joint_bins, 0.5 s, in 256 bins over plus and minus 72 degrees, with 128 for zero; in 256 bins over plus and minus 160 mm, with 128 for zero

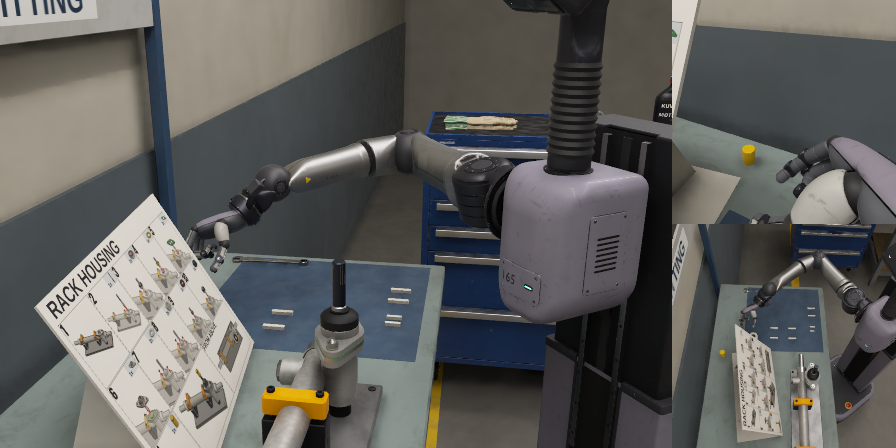R joints 74 100 101 106 91 29 -122, 498 -396 111, 41 55 -73, 80 -60 0, 21, tips 13 16 104, 13 63 105, 5 37 62, -8 34 55. Torso joints 737. Base. Camera 782 759 572, -41 -86 -31, -90 43 -1

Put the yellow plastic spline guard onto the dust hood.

127 102 121 94 131 119 124 65 128 128 128 128 128 128 128 128 128 128 128 128 128 128 128 128
